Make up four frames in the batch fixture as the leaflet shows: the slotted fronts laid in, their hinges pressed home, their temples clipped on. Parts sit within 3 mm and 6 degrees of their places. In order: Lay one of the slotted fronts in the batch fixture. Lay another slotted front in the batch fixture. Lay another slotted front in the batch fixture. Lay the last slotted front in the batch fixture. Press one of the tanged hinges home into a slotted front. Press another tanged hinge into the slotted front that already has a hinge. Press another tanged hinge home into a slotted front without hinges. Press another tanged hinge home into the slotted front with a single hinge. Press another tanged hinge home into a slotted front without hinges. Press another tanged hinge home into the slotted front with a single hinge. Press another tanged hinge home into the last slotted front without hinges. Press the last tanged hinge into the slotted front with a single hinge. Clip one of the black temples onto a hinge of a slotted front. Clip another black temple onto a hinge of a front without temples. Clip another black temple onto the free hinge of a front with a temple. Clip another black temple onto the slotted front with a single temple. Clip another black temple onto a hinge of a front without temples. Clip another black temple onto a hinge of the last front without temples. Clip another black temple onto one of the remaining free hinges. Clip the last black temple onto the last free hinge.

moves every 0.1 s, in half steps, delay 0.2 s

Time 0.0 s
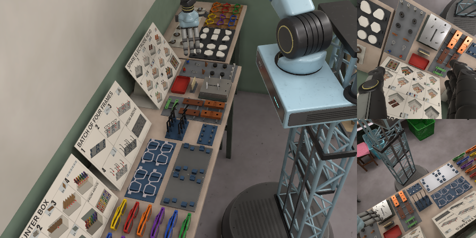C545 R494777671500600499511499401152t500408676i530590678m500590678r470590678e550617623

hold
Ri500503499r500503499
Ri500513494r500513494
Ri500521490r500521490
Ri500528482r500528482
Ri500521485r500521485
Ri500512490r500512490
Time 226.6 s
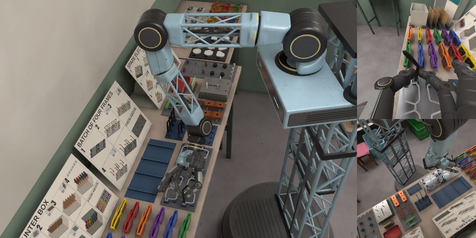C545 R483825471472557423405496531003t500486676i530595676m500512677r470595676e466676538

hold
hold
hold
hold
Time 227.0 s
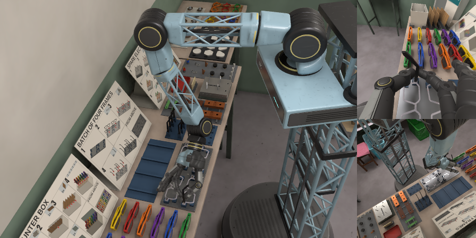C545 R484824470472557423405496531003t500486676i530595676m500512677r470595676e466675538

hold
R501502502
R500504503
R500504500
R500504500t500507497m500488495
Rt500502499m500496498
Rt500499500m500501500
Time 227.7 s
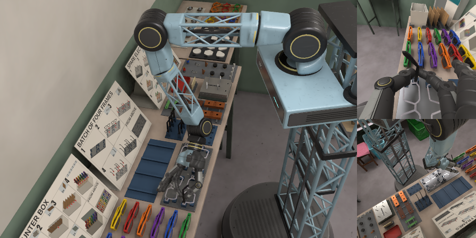C545 R484825471472557423405496531003t500486676i530595676m500512677r470595676e466676538

hold
Rt500499500
Rt500499500m500500499
Rt500496500m500502500
Rt500491500i500510495m500507500r500510495
Rt500491500i500517491m500510500r500517491
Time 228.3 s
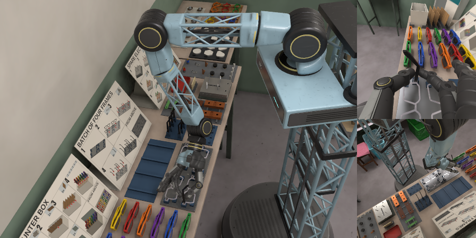C545 R484825471472557423405496531007t500485676i530595676m500515678r470595676e466676538

Ri500519489m500507500r500520488
Ri500516489m500503500r500516489
Ri500512490r500514489
Ri500510491r500510492
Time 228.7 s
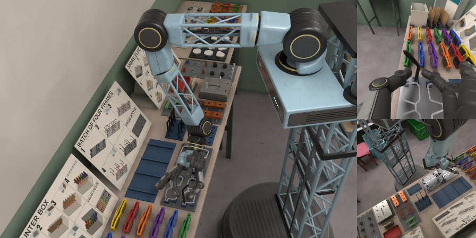C545 R484825471473557423405496531024t500476676i530611668m500523678r470611667e466676538

Ri500508494r500507495
Ri500504497r500504497
Ri500502499
hold
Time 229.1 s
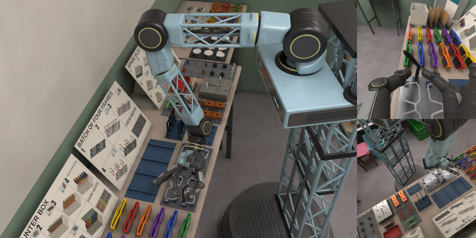C545 R484825471472557423405496531024t500475676i530624657m500523678r470624657e466676538

hold
R501496504
R502492509
R505486517
R507480523
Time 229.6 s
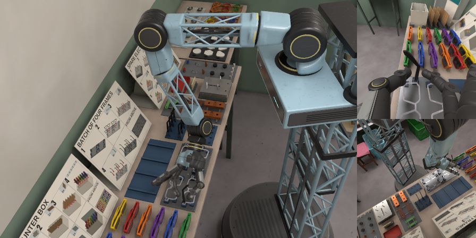C545 R484825471473557423405496531024t500475676i530625657m500523678r470625657e466676538

R507472526
R507464523
R504450520
R506440519e507440508
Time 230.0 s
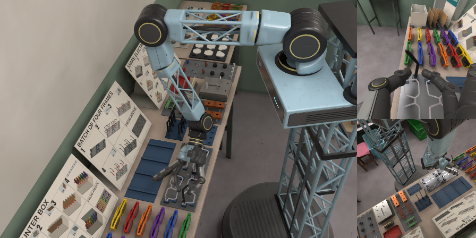C545 R485821475472557423405496531024t500475676i530624657m500523678r470625657e466672541

R504430526e511428509
R505428533
R501436555
R495448576499498498500
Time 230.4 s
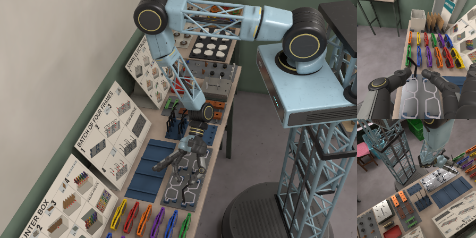C545 R486809479472558423405496531024t500475676i530624657m500523678r470625657e468660543

R492472597
R490492610
R488502614499498498500e519494558
R487500613e518494551
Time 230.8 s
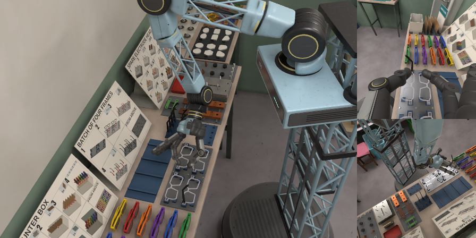C545 R485799493473558423405496530024t500475676i530624657m500523678r470625657e472647552

R488496611499498498500e518494545
R490496610e520494547
R490498610
R488498608
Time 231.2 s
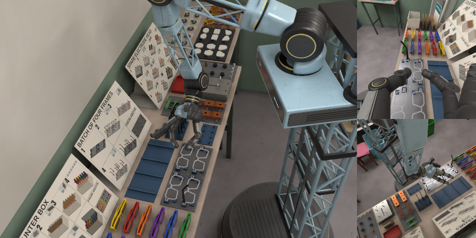C545 R483798516474557422405497530024t500475676i530624657m500523678r470625657e476646563

R490502610500498497500
R490502610
R488500608
R487498607
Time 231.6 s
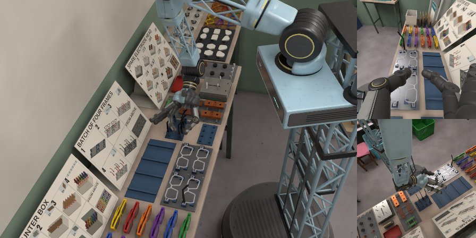C545 R481798538475557422404498529024t500475676i530624657m500523678r470625657e480646572

R488498608
R488498608
R491500609500500500500
R493502607
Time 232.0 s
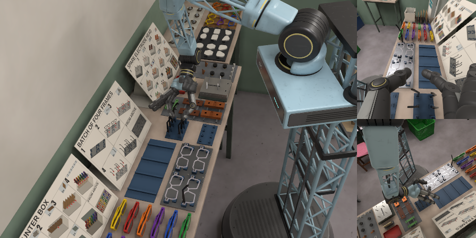C545 R479798560476558422404499528024t500475676i530624657m500523678r470625657e483648580

R493502607
R490500607e525528547
R486508603e525534547
R485520593e523546544
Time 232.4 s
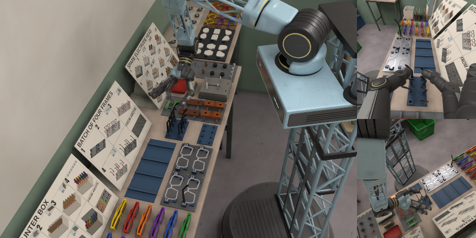C545 R478798582477557422404499528024t500475676i530624657m500523678r470625657e487653588

R487544570e516562537
R489566545e512574529
R493576517e509572519
R497574500
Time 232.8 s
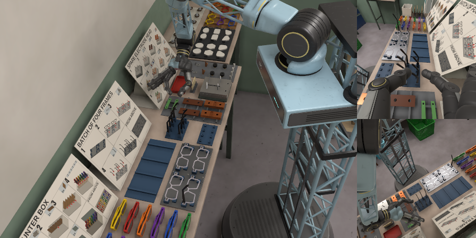C545 R475802601477557421404499528024t500475676i530624657m500523678r470625657e492663597

R499564493
R496554495
R496544495
R498536494
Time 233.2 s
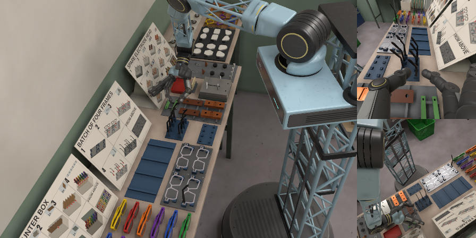C545 R474816603477557421404499528024t500475676i530624657m500523678r470625657e493677600

R499526496
R500520497
hold
hold
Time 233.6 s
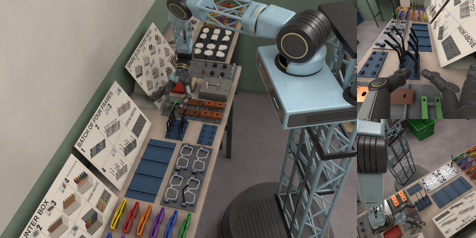C545 R474824602476557421404499528024t500475676i530624657m500523678r470625657e493684600

hold
hold
R501500502
hold
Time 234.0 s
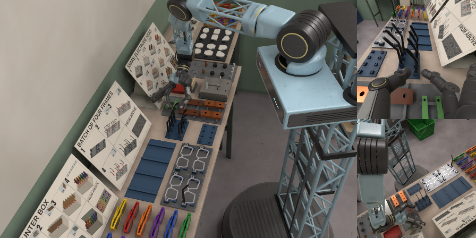C545 R473825602476557422404499528024t500475676i530624657m500523678r470625657e493685600

hold
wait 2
R500500497
R498502494
R496504490
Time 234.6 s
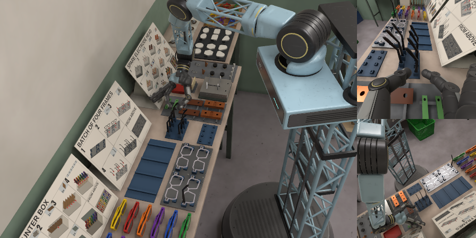C545 R474825602476557422404499528024t500475676i530624657m500523678r470625657e494685600

R494508487
R495512483
R496514480
R496514480
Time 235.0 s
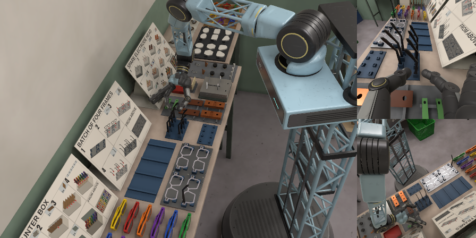C545 R473826600476557422404499528024t500475676i530624657m500523678r470625657e493685599

R494512481
R495510486
R496506490
hold
